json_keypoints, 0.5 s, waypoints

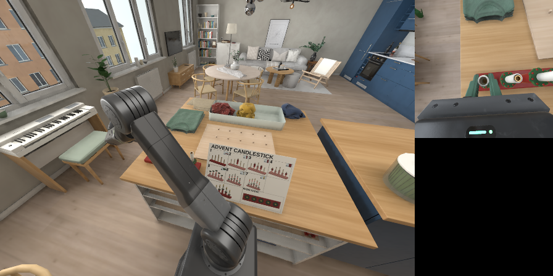R 450 561 193, 53 0 -85, -1 -100 0, 21. Base. Head 15 40. Camera -87 25 755, 74 19 -64, 25 -97 0
{"arm": {"points": [386.4, 560.8, 294.2, 450.3, 581.1, 192.7, 450.1, 540.1, 192.6]}, "base": [0.0, 0.0, 0.000], "head": [0.256, 0.700]}

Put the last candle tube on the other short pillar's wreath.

{"arm": {"points": [384.2, 561.4, 242.1, 448.5, 576.2, 140.6, 448.0, 544.1, 140.7]}, "base": [0.8, 0.0, 0.000], "head": [0.253, 0.700]}
